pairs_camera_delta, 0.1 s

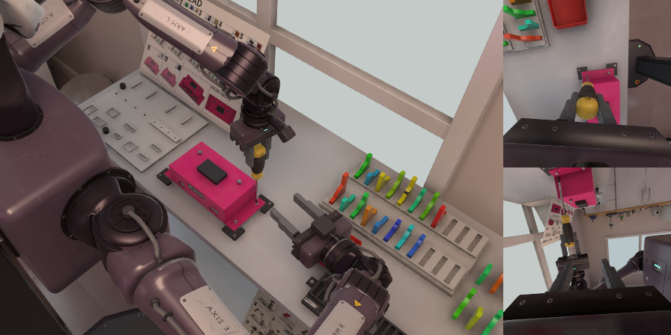R 71 79 971, -62 -57 54, -78 45 -43, 50. L 13 -24 1107, 0 64 77, -82 44 -36, 31. Base. Camera 1038, 0 -63 -77

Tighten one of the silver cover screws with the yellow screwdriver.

R: position x=+0 y=+0 z=+0 | L: position x=-1 y=-1 z=+0 rotation rx=-0.1 ry=-17.8 rz=-21.6 grip=-31 | base forward=+0 left=+0 turn_left=+0.0
